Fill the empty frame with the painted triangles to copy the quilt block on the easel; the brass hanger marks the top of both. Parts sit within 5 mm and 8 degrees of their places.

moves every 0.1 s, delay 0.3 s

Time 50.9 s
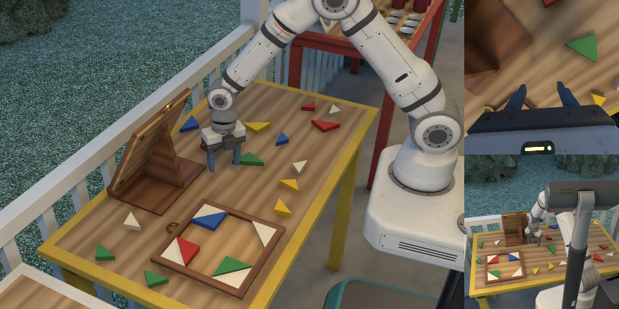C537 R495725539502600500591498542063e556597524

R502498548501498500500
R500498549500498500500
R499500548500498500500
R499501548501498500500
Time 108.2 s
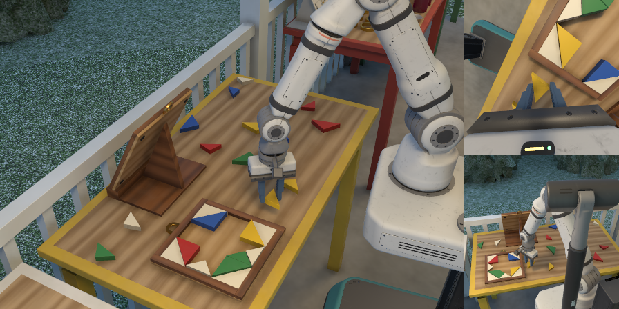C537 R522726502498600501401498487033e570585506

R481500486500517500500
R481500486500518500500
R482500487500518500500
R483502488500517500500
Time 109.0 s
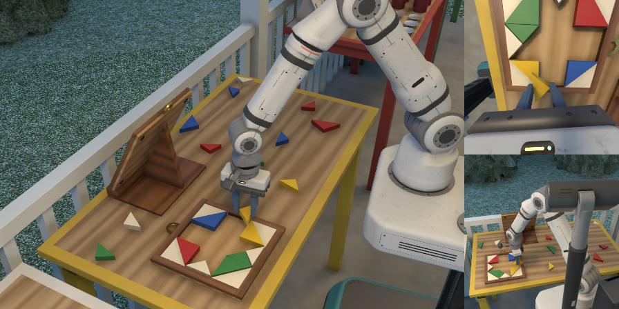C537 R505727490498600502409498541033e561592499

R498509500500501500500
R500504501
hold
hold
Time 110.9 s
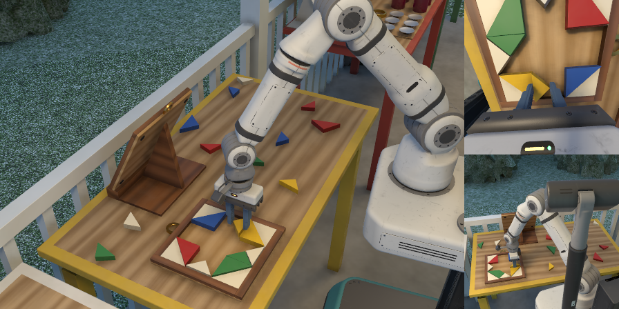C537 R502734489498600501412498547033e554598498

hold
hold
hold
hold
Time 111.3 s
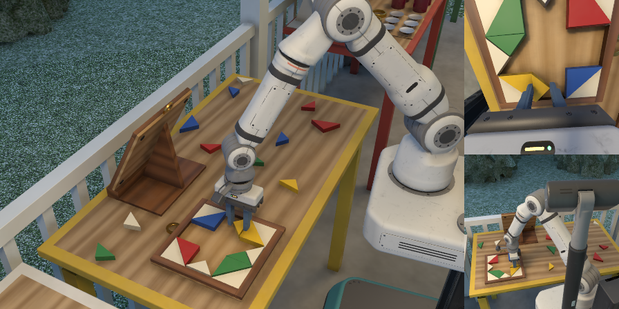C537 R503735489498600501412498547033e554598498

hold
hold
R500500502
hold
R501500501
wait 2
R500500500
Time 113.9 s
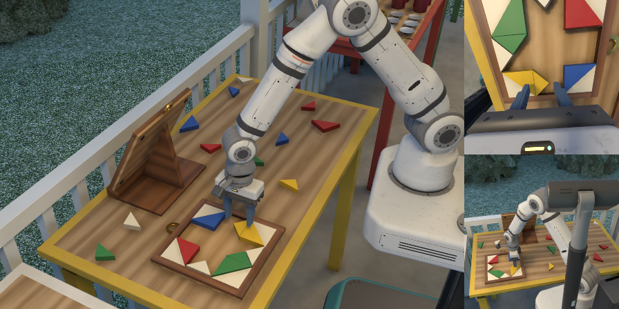C537 R503730489498600501412498547049e558595499

R501496500
R502492502
R505489508500501500500
R508489517500502500500
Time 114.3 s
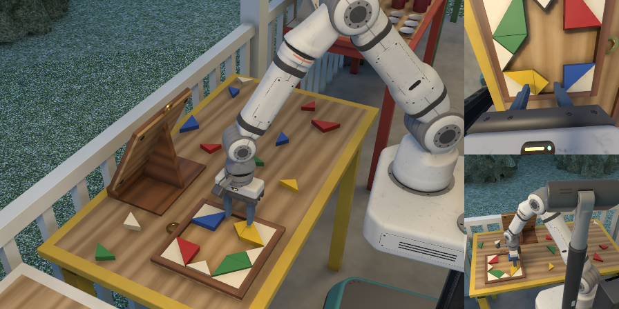C537 R503729489498600501412498547049e558594499

R513492529500503500500
R518495539500503500500
R520497544500503500500
R520498545500504500500
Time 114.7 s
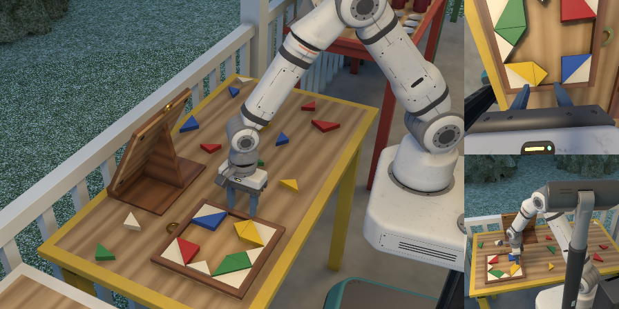C537 R507725496498600501413498550049e562590503

R519499544501504500500
R519500544501503500500
R520501544501503500500
R521502545500504499500
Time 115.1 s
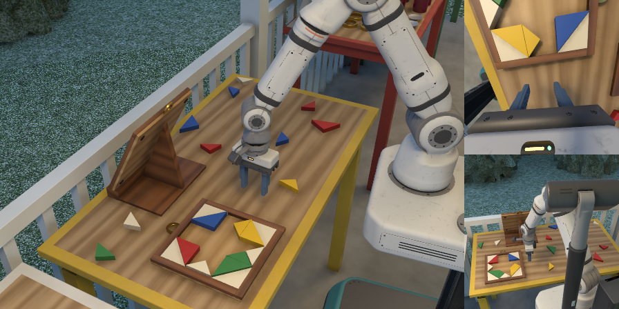C537 R514724513498600501416498554049e566587511

R519501544500504499500
R516500544501504500500
R517499543501504500500
R519499543501503500500
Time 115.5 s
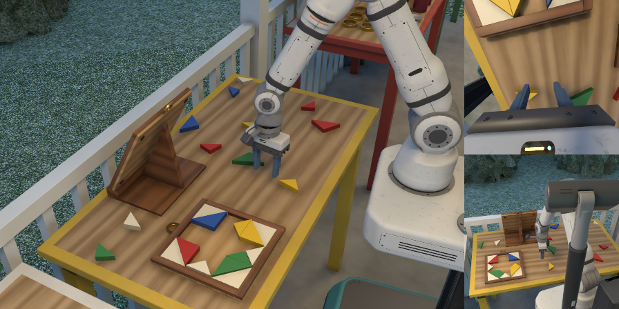C537 R524725535499600501419499559049e571585523

R519499543501503500500
R518499543501504500500
R518501543500504499500
R518503545500504499500
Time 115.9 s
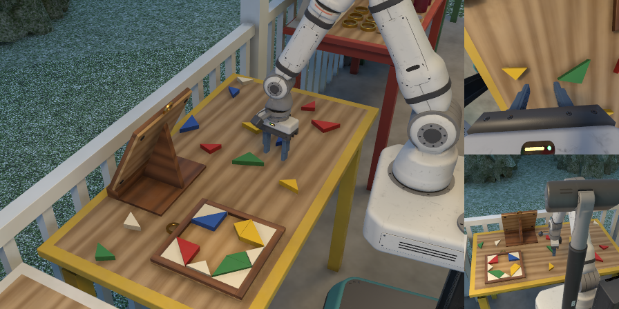C537 R532724554498600501422498563049e576585532

R517502546501504500500
R517500546501503500500
R519498546501503500500
R519497547501504500500
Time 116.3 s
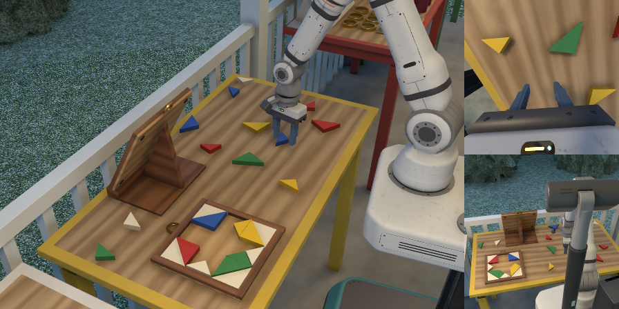C537 R540725573499600501426498567049e580586542

R519498545500504500500
R519500543500503499500
R519500543501503499500
R520499544501504500500
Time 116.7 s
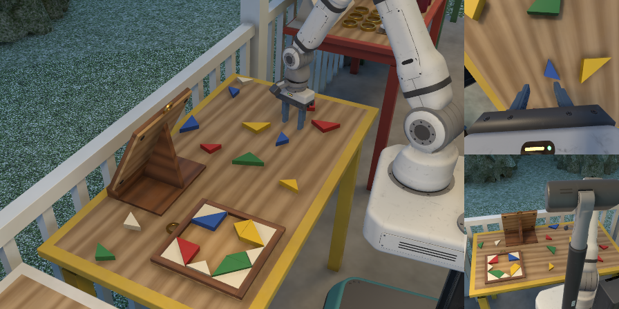C537 R548724593498600501430498571049e584588552

R520500545501504500500
R518501546501504500500
R518502545500504500500
R519503543500504500500
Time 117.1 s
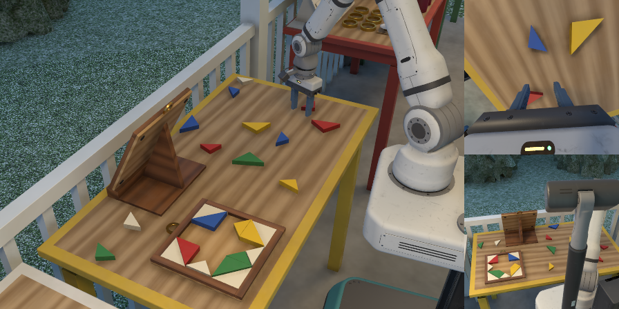C537 R557724612499600502434498575049e589592562

R519504542501503500500
R518507539501503499500
R512515525
R505522511500501500500
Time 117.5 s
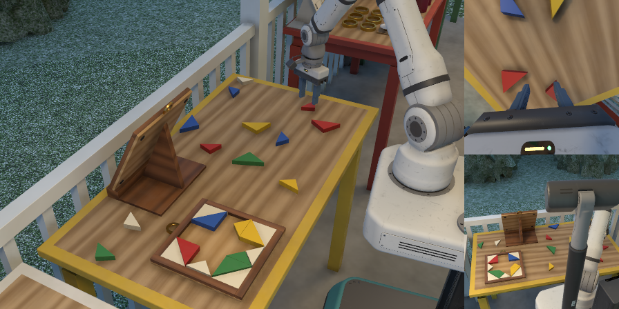C537 R565726631498600502438498578049e593598572

R502519503
R501512501
hold
R500501500
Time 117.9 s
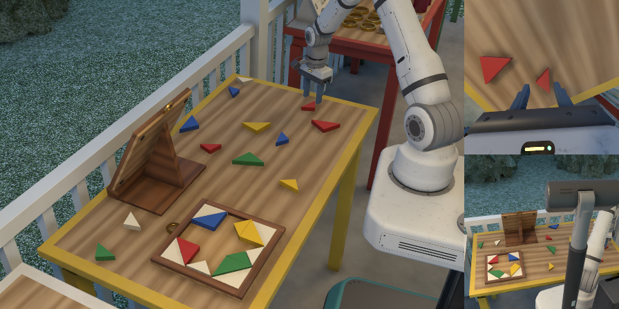C537 R569732638499600501440498580049e593603578

hold
R500500500
hold
hold
R500502500500500500503
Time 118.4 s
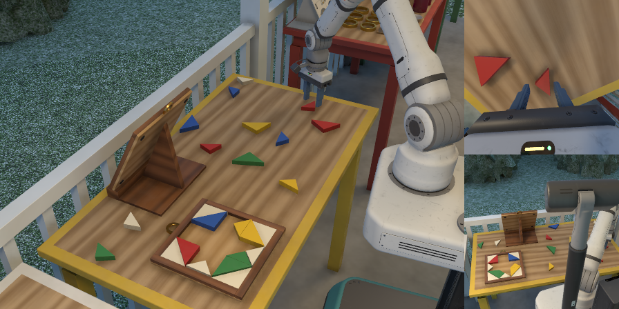C537 R569735638499600502440498580049e593605580

R500505500500500500495
R500508501
R500509501500500500492
R500508500
R499505500
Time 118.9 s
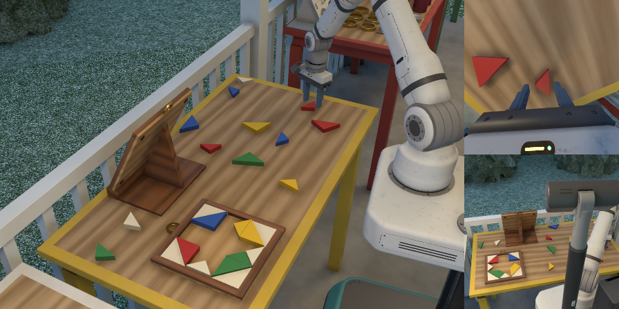C537 R569737638499600502439498580044e592607581

R499502501
hold
hold
R500500500500501500487
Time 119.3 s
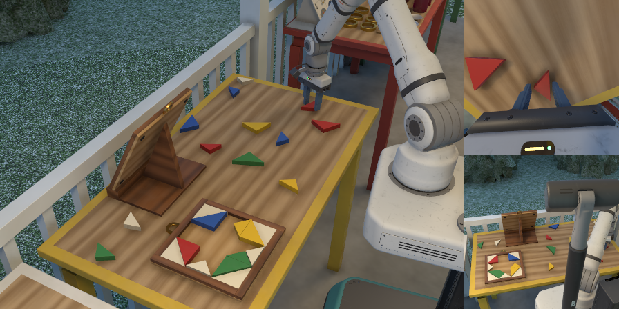C537 R569739638499600502440498580043e592608582

hold
hold
hold
hold
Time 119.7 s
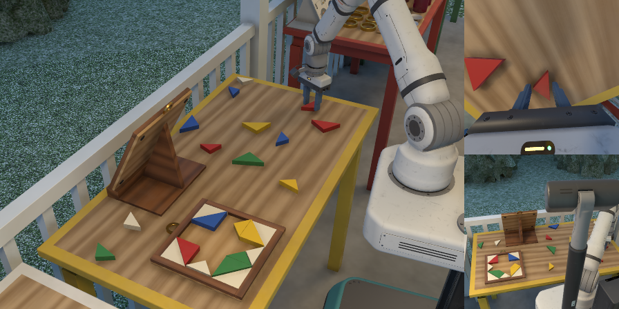C537 R569739639499600501440498580043e592608582

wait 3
R501496500
R501492500
R500485500
R499479499
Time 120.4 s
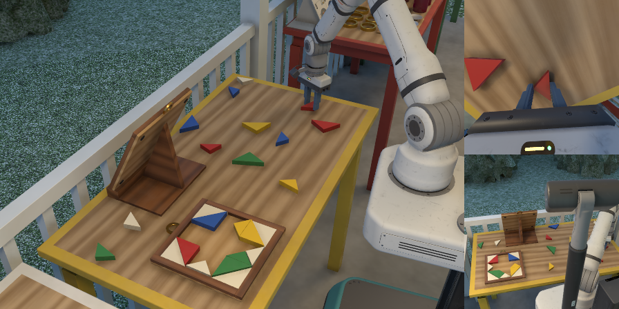C537 R569739639499600501440498580033e592608582

R496474493500499500500
R492472485
R486482472500498500500
R481493462500497500500
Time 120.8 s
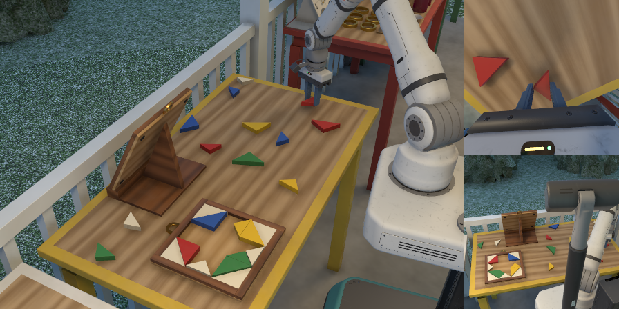C537 R569732638499600502440498580033e593603578

R479500458500497500500
R478500458499497500500
R479500459499497500500
R479501459500497500500
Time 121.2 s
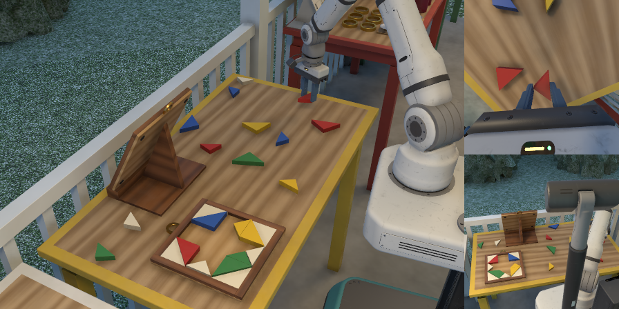C537 R562725625499600502437498578033e590596568

R480501460500497500500
R480500460499497500500
R480500460499497501500
R480500458500497501500
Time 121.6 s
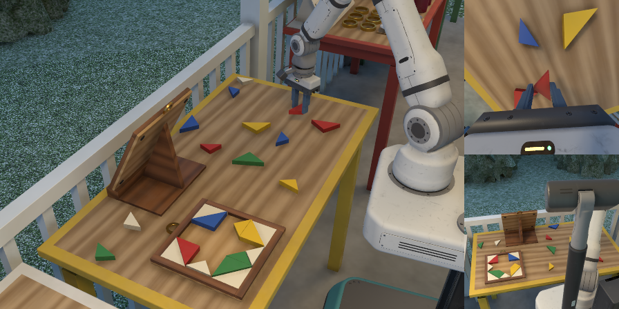C537 R552726607499600502434498575033e585592559

R480499458500497500500
R479500458499497500500
R479500459499497500500
R479498459500497500500
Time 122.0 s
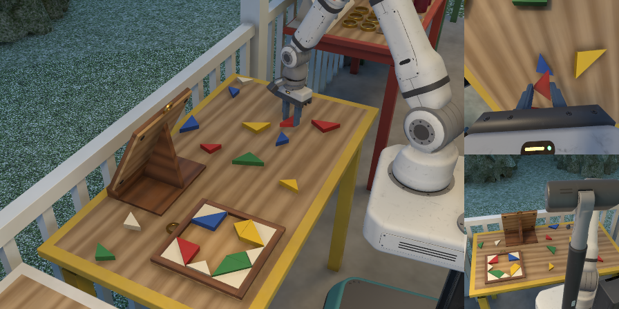C537 R543726589499600502431497572033e580589550

R480499458500497500500
R479501458499497500500
R478501458499497501500
R478500458499497501500
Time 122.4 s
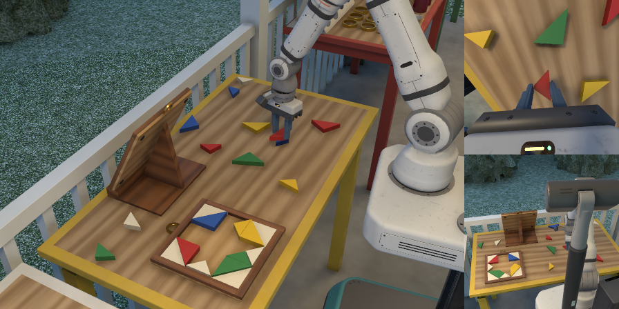C537 R534725571499600502427498569033e575588540

R479500458499497500500
R480500458500497500500
R480499458500497500500
R481498458499497500500
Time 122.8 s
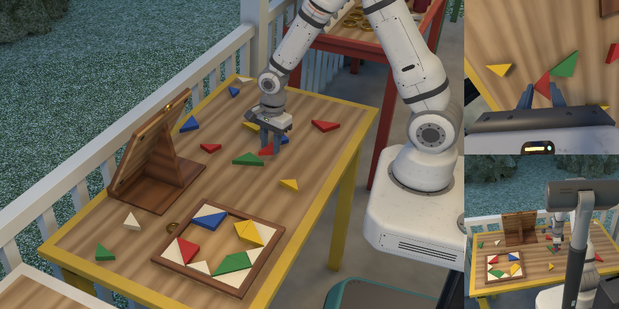C537 R525726553499600502424498565033e570588531

R480499459499497500500
R479501460
R479501459500497501500
R479500458499497501500
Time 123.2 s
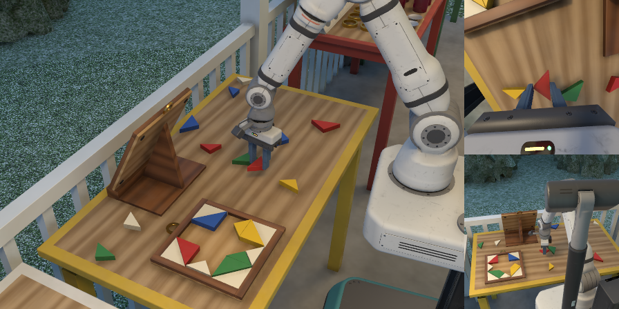C537 R516726535499600502422498562033e566589522

R479500459499497500500
R479500460500497500500
R480500460500497500500
R481500459499497500500
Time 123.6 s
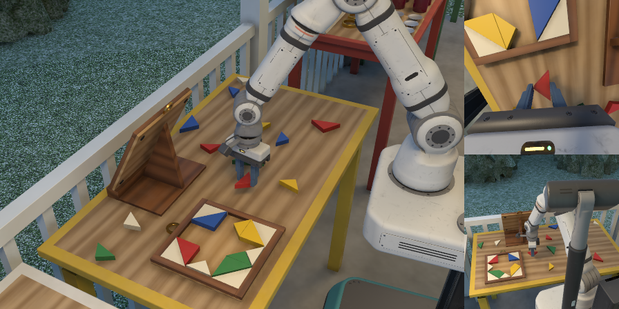C537 R506726517499600502419498559033e561591512

R480500459499497500500
R479500459500497500500
R479499459500497501500
R479499460499497501500
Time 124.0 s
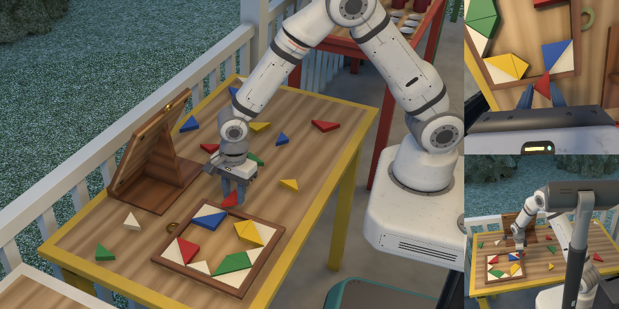C537 R498726499499600502417498555033e556595503

R479499459499497500500
R479500459500497500500
R481501461500497500500
R484502466
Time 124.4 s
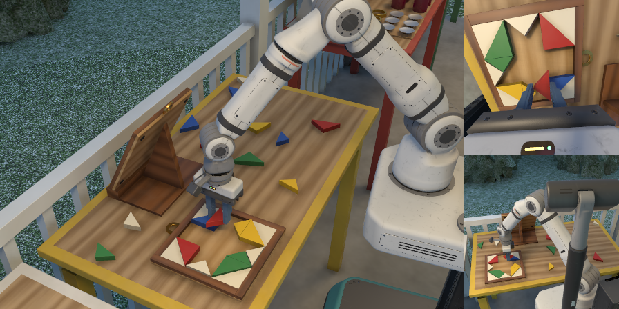C537 R488726482499600502414498551033e552600494

R488508477499499500500
R493514486
R497513494500499501500
R499509498500499501500
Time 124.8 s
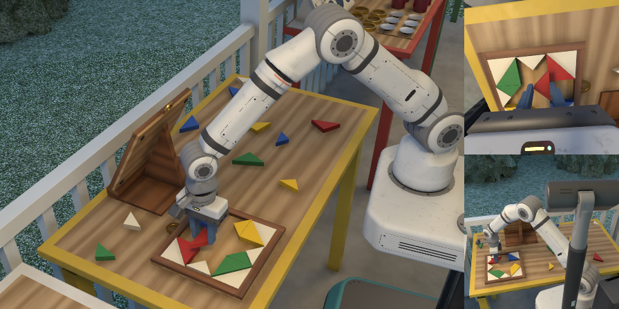C537 R480727466499600502412498548033e548607486

hold
hold
hold
hold
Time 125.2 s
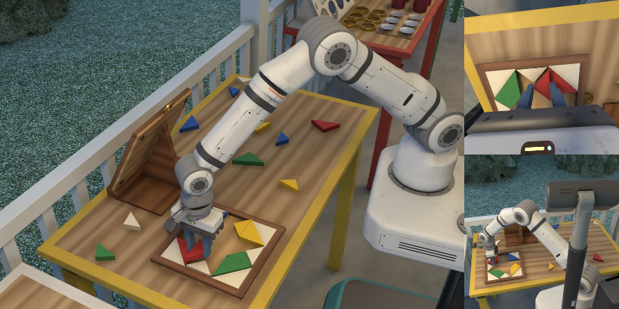C537 R479732464498600501412498547033e546610485

hold
R500500500
hold
R500501499
hold
R501502500
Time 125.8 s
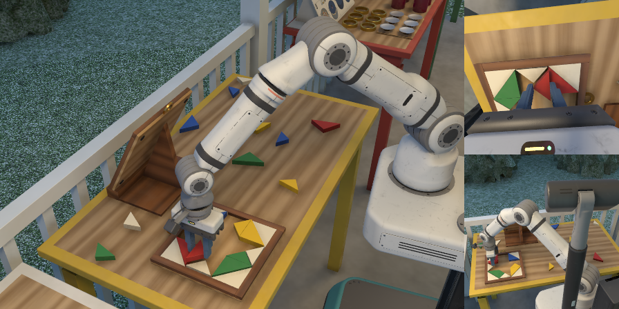C537 R479732464498600501412498547033e546610485

R501503500
R501503500
R500503500
R500504500
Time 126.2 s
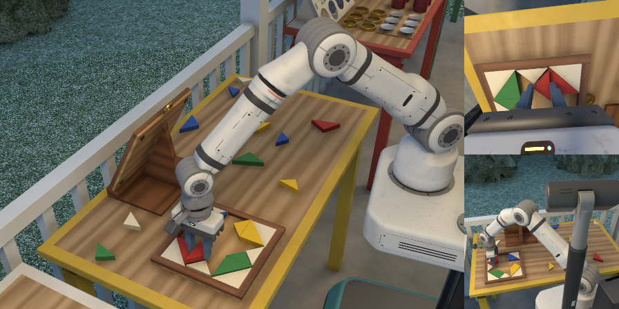C537 R479733464498600501412498547033e545611485

R500504500
R501503500
R500502499
hold
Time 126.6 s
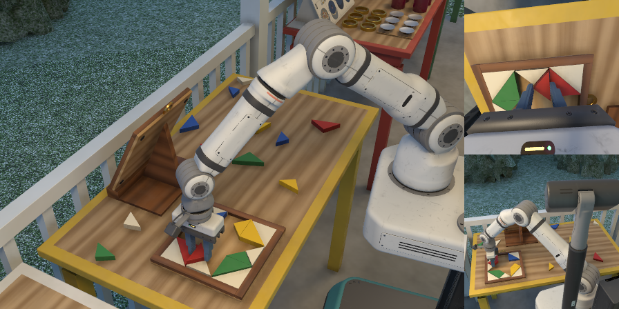C537 R479734463498600501412498547033e545611485

R499500499
hold
hold
hold
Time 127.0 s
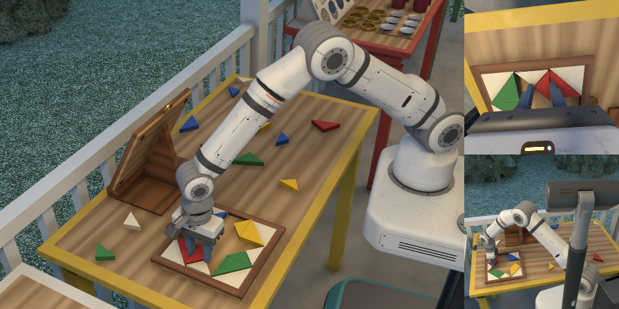C537 R479735463498600501412498547033e544612484

hold
R500499500
hold
R499499500
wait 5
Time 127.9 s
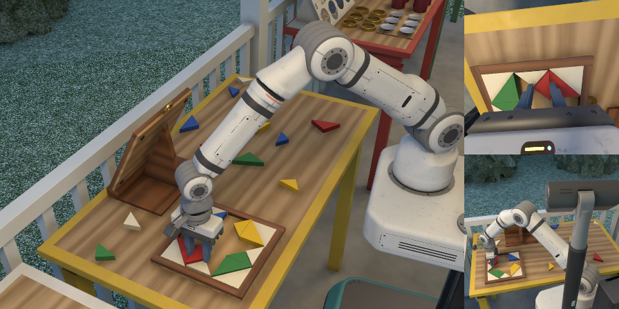C537 R478735463498600501412498547033e544612484

R500500499500501500516
hold
R500500500500500500500
hold
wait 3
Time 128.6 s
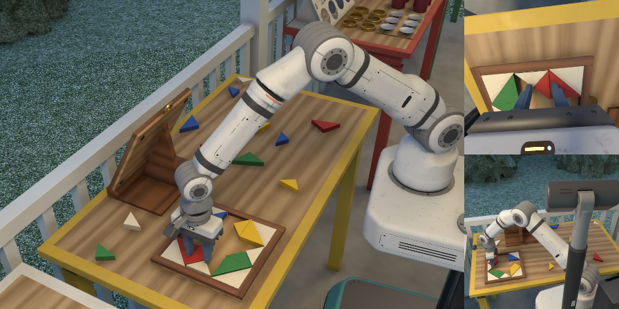C537 R478735463498600501412498548048e544612484

hold
R500497500
R500494499
R500488500
R500486500
R500490500
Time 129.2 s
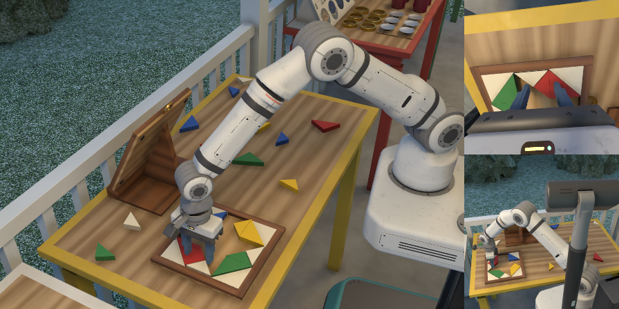C537 R478734463498600501412498548049e545611484

hold
hold
hold
R500496500
